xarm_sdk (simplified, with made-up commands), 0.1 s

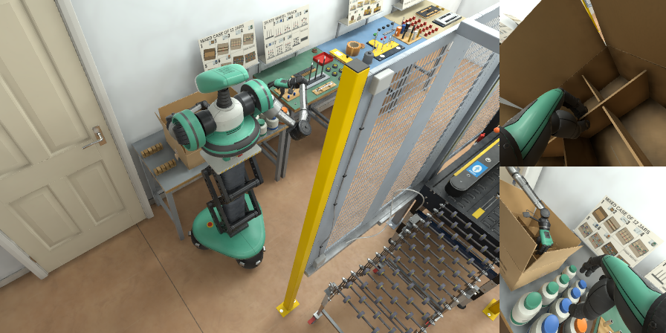R 209 -491 343, 31 15 -94, 85 39 35, 65, tips 15 7 124, 24 87 125, 6 87 125, -10 40 66, -21 39 60. L 400 -200 104, -2 -4 -100, 7 100 -4, 0, tips 15 -40 125, 24 -54 125, 7 -53 125, -10 -43 56, -22 -42 51. Base. Camera -1105 673 1765, 51 -38 -78, -59 -81 1
right.set_servo_cartesian([208.7, -490.6, 342.5, 159.7, -0.3, 114.8])
right.set_gripper_position(579)
right.move_thumb(15.1, 6.6, 124.4)
right.move_index(23.6, 86.9, 125.4)
right.move_middle(6.0, 87.1, 125.1)
right.move_ring(-10.0, 40.3, 66.0)
right.move_little(-21.5, 39.0, 59.6)
left.set_servo_cartesian([399.9, -199.8, 103.9, -177.8, -1.2, 175.8])
left.set_gripper_position(0)
left.move_thumb(15.2, -39.8, 124.7)
left.move_index(23.6, -54.1, 125.1)
left.move_middle(7.2, -52.8, 124.5)
left.move_ring(-10.0, -42.8, 55.9)
left.move_little(-21.9, -41.9, 50.8)
base.move(0.0, 0.0, 0.0)

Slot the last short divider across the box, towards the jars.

right.set_servo_cartesian([208.7, -490.3, 342.7, 159.7, -0.3, 114.8])
right.set_gripper_position(580)
right.move_thumb(15.2, 6.8, 124.3)
right.move_index(23.6, 86.4, 125.4)
right.move_middle(6.0, 87.5, 125.2)
right.move_ring(-10.0, 40.3, 66.1)
right.move_little(-21.0, 38.7, 59.8)
left.set_servo_cartesian([399.9, -199.3, 103.5, -177.8, -1.1, 175.9])
left.set_gripper_position(5)
left.move_thumb(15.2, -41.2, 124.2)
left.move_index(23.6, -54.1, 124.6)
left.move_middle(6.6, -52.3, 124.0)
left.move_ring(-10.1, -43.1, 55.8)
left.move_little(-21.5, -41.9, 50.7)
